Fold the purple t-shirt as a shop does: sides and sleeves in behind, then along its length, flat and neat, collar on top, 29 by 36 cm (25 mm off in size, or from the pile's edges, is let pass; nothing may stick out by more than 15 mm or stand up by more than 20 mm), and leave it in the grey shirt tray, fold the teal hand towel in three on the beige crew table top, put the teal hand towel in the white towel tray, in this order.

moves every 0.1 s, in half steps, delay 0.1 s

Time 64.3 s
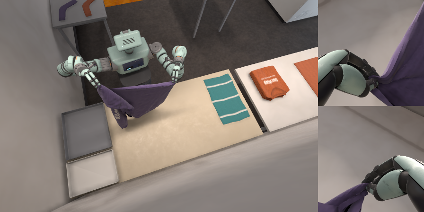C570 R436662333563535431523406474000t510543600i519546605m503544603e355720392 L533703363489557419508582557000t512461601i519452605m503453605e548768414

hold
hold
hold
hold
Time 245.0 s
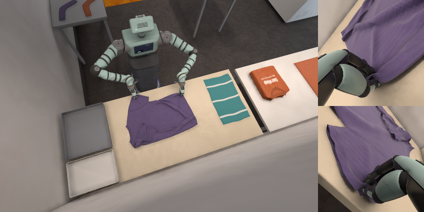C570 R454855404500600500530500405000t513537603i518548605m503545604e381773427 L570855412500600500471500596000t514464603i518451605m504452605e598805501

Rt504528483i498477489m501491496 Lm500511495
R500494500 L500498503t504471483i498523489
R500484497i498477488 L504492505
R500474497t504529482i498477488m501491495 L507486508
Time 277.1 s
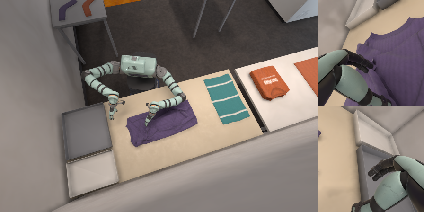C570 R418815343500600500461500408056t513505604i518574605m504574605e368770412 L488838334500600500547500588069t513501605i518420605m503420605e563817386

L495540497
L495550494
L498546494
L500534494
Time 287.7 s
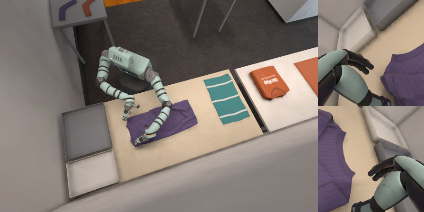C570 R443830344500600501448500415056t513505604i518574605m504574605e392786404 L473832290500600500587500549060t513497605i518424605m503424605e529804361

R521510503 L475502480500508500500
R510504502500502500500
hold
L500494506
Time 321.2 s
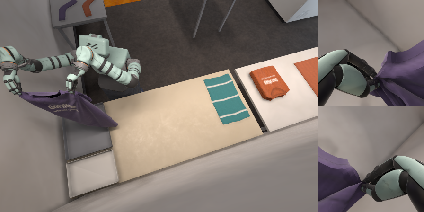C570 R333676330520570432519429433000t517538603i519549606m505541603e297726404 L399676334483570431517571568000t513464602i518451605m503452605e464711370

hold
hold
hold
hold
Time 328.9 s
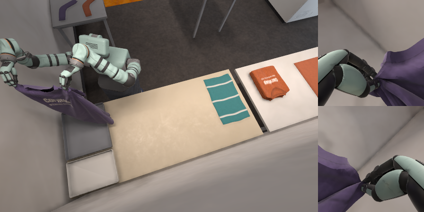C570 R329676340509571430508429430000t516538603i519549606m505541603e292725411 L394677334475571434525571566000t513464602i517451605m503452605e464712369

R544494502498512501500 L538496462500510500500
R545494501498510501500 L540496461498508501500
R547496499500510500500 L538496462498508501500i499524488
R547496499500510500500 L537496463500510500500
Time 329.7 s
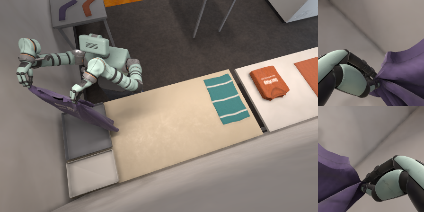C570 R347676339497571429497429429000t516538603i519549606m505541603e303716406 L409676316465570438534571562000t513464603i517451605m503453605e474722364

R548496498497512500500 L533496464500508500500
R548494498498512501500 L530496464498510501500
R548496498500510500500 L531494463498510501500
R548496498500510500500 L531496463499508498500m501511494
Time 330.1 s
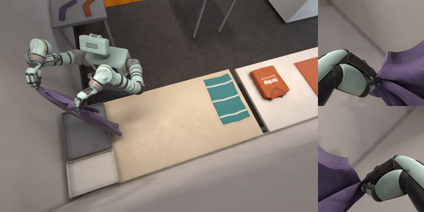C570 R358676338491570429491429430000t516538603i519549606m505541603e312711403 L416676307461570441538571559000t513464603i517451606m503453605e476724363

R548494498500512500500 L528496465499508498500
R550494500500512500500 L527494467500510500500
R547496499500510500500 L525494468498508501500i499525487
R527496501 L516496481498504501500
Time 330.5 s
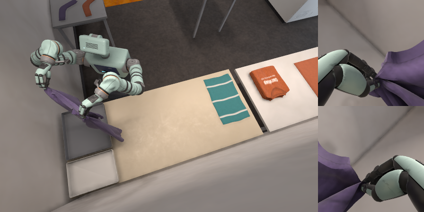C570 R370675337484571431485429431000t516538603i519549606m505541603e322706401 L423675298456570444543571556000t513464603i517451606m502453605e476724362

hold
R497498505
hold
hold
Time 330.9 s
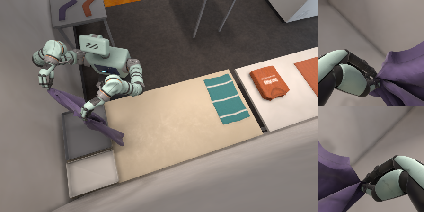C570 R369675337485571431485429431000t516538603i519549606m505541603e323706401 L423675298456570444543571556000t513464603i518451606m502453605e476724362

R500496503
hold
hold
hold
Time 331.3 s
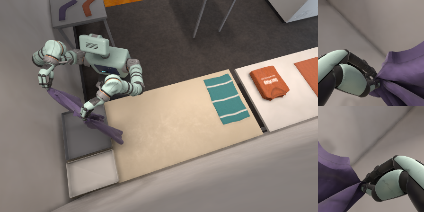C570 R370675337485571431485429431000t516538603i519549606m505541603e323706401 L423675298456570444543571556000t513464603i518451606m502453605e476724362

B498502499
B495506499
B492511498
R509496508498502501500 B489515497
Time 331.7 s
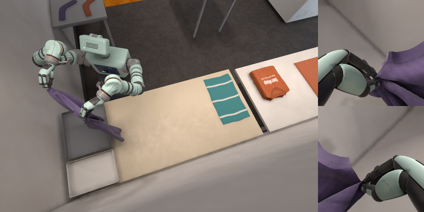C570 R371675339484571431484429431000t516538603i519549606m505541603e326706403 L424675300456570444543571556000t513464603i518451606m502453605e478724364

B485518496
B482522496
B480526495
B478529494
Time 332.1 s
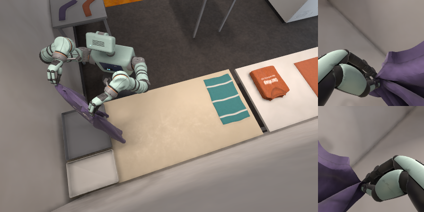C570 R383675346482570431483429432000t516538603i519549606m505541603e336706410 L435675306455570445544571555000t513464603i518451606m502453605e488724369

R503496503 B475532493
B472536493
B469539492
B467542491
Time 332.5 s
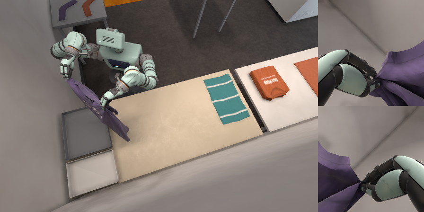C570 R396675354481570432481429432000t516538603i519549606m505541603e353706421 L447675314454570446545571554000t514464603i518451606m502453605e504724376

B466544491
B464547491
B462549490
B460551490
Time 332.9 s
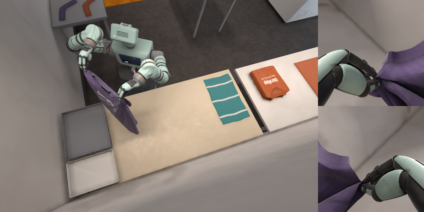C570 R417675367479570432480429433000t516538603i519549606m505541603e375706434 L467675325453570447547571553000t514464603i518451606m502453605e525724385

B459553490
B458554489
B456555488
B456556489
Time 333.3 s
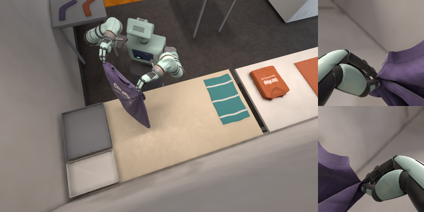C570 R441675381477570433477429433000t516538603i519549606m505541603e402706450 L490675337451570449548571551000t514464603i518451606m502453605e549724396

B456557489
B456558488
B456558488
B455557488
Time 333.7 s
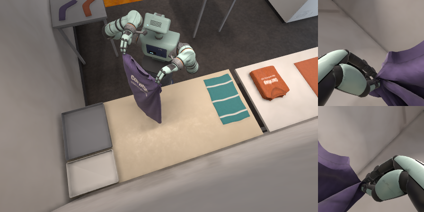C570 R471675397474570434475429434000t516538603i519549606m505541603e431706465 L518675351449570451550571549000t514464603i518451606m502453605e576724406

B456556489
B457556489
B457555489
B458554489
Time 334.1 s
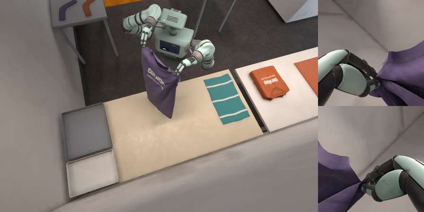C570 R494675408472570435473429435000t516538603i519549606m505541603e459706479 L539675361447570452552571547000t514464603i518451606m502453605e603724414

B460552489
B461550490
B462548491
B464545491
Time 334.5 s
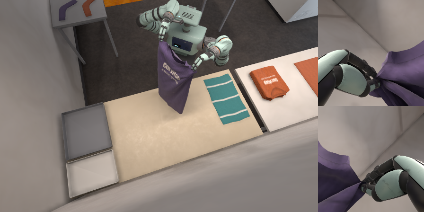C570 R521675419470570436470429436000t516538603i519549606m505541603e486706490 L565675370446570454553571546000t514464603i518451606m502453605e627724421

B467543491
B469541492
B471538492
B473534493
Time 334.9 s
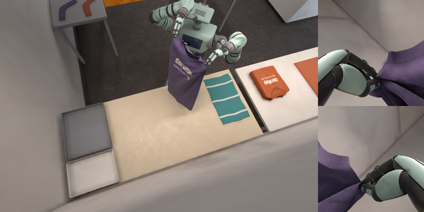C570 R538675426468570436469429437000t516538603i519549606m505541603e507706499 L580675376445570455554571544000t514464603i518451606m502453605e646724426

B476531494
L495496507 B478527494
B481524495
B484520496
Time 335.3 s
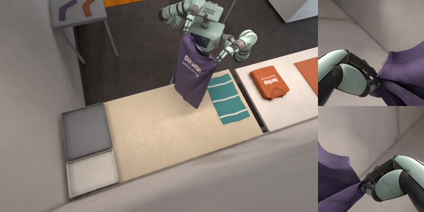C570 R551675432467570437468429438000t516538603i519549606m505541603e522706505 L593675381444570456555571543000t514464603i518451606m502453605e660724430

B487516497
B490513498
B493509498
B497504499
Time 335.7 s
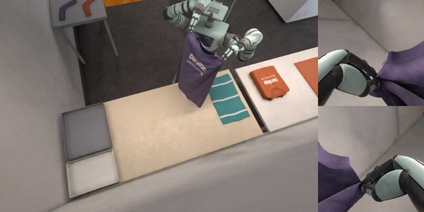C570 R558675434466570437467429438000t516538603i519549606m505541603e529706507 L600675383443570457556571543000t514464603i518451606m502453605e666724431

hold
hold
R495498504
hold
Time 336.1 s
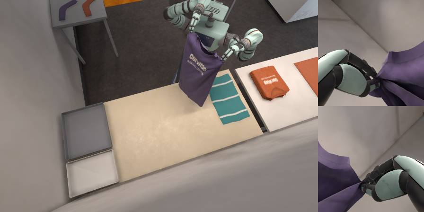C570 R557675434467570437467429438000t516538603i519549606m505541603e529706507 L598676383444570457556571543000t514464603i518451606m502453605e667724431

hold
hold
hold
hold
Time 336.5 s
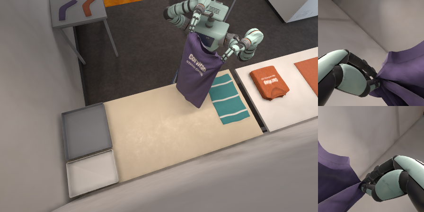C570 R558675434466570437467429438000t516538603i519549606m505541603e529706508 L599675383443570457556571543000t514464603i518451606m502453605e667724431

hold
hold
hold
hold
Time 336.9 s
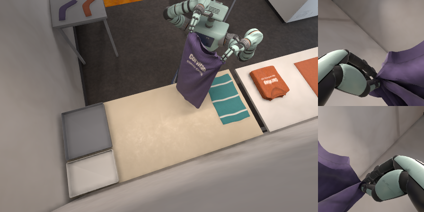C570 R557675434467570437467429438000t516538603i519549606m505541603e529706507 L599675383444570457556571543000t514464603i518451606m502453605e667724431

hold
hold
hold
hold
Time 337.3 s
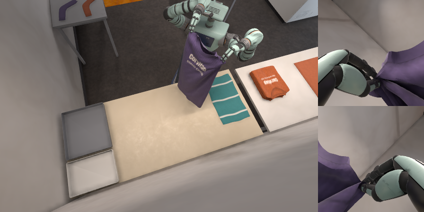C570 R557675434467570437467429438000t516538603i519549606m505541603e529706507 L599675383443570457556571543000t514464603i518451606m502453605e667724431

hold
hold
hold
hold
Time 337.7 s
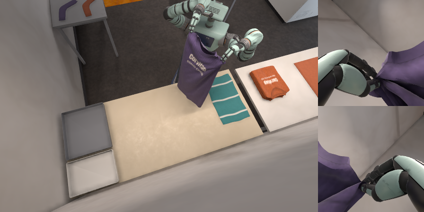C570 R557675434467570437467429438000t516538603i519549606m505541603e529706507 L599675383443570457556571543000t514464603i518451606m502453605e667724431

hold
hold
hold
hold
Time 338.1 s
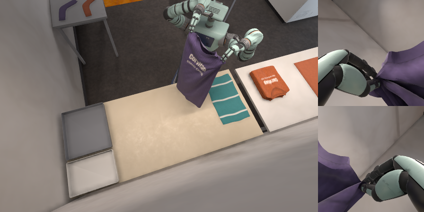C570 R557675434467570437467429438000t516538603i519549606m505541603e529706507 L599675383443570457556571543000t514464603i518451606m502453605e667724431

hold
hold
hold
hold
